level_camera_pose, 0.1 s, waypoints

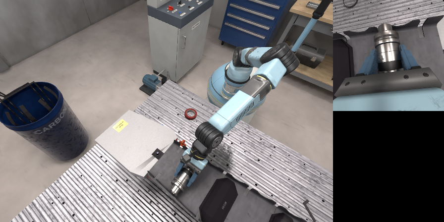R 74 793 219, -41 76 -50, -78 0 63, 56. Camera 836, 0 81 58, 100 0 0
R519698305459576450422500563056

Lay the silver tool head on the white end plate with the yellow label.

R519696305459576450423500563046
